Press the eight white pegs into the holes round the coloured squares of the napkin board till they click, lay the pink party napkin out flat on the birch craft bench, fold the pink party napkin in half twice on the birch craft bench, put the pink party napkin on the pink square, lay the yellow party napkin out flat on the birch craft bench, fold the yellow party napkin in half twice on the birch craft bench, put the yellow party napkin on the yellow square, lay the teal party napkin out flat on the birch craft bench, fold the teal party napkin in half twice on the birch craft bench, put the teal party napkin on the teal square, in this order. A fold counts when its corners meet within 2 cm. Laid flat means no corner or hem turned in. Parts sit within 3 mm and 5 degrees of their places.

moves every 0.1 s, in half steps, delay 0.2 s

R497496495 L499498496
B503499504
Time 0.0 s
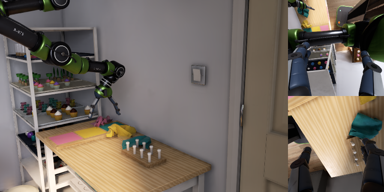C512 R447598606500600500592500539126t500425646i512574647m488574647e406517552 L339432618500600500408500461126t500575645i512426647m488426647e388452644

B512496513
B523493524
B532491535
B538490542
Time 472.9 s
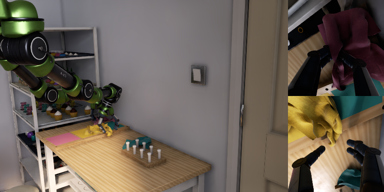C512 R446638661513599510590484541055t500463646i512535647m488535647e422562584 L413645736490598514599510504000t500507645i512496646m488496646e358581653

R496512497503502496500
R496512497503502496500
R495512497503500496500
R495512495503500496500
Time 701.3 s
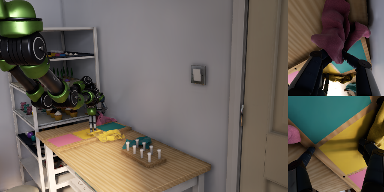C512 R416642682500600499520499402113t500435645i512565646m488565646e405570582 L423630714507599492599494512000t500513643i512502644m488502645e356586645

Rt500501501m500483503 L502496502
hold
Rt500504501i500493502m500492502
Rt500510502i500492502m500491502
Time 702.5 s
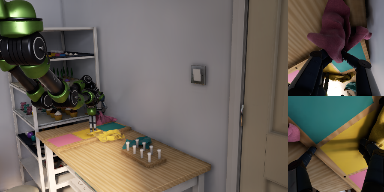C512 R416642683500600500520500402112t500438646i512567645m488567645e405570582 L423629714507599491599494512000t500513643i512502644m488502645e356586646

R505542485t500501501i500494502
Rm500495502
hold
Rt500500501i500495502
hold
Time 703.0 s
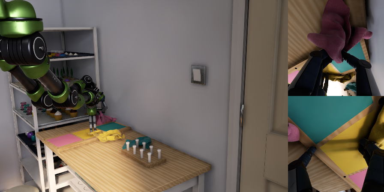C512 R416642683500600500520500402112t500437645i512567645m488566645e405570582 L423629715507599491599494512000t500513643i512502644m488502645e356586646

Rm500496501
hold
L502500500
L502498500
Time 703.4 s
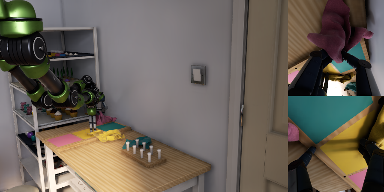C512 R416642683500600500520500402112t500437646i512567645m488566645e405570582 L423629715507599491599494512000t500513643i512502644m488502645e356586646

L502496500
L502496500
L502496500
L502496500
L502494500
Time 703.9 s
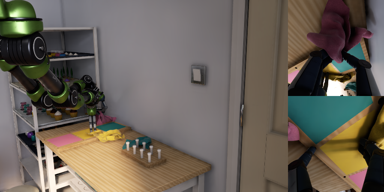C512 R416642683500600501520501402112t500437646i512566645m488566645e405570582 L423629715507599492599494512000t500513643i512502644m488502645e356586646

hold
hold
hold
hold
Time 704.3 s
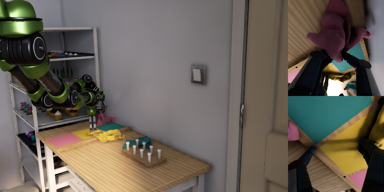C512 R416642683500600501520501402112t500437646i512566645m488566645e405570582 L423628715507599492599494512000t500513643i512502644m488502645e356586646

hold
L502498500
L502496500
L502494500
L502494500
L502494500
L502494500
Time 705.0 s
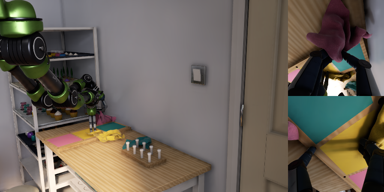C512 R416642683500600501520501402112t500437646i512566645m488566645e405570582 L423627715507599492599494512000t500513643i512502644m488502645e356586646

hold
hold
hold
hold
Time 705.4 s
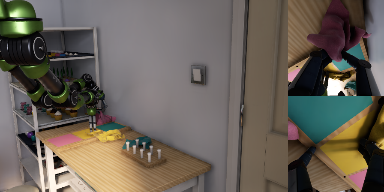C512 R416642683500600501521501402112t500437646i512567645m488566645e405570582 L423626715507599492599494512000t500513643i512502644m488502645e356586646

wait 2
L502496500
L502494500
L502492500
L502492500
L502492500
hold
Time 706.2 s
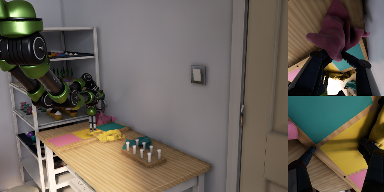C512 R416642683500600501521501402112t500437646i512567645m488566645e405570582 L423626715506599492599495512000t500513643i512502644m488502645e357586646

L500494498
hold
hold
L502496500
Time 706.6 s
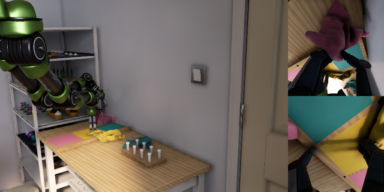C512 R416642683500600501521501402113t500437646i512567645m488566645e405570582 L423625715506599492599495512000t500513643i512502644m488502645e357586646

hold
hold
hold
hold
hold
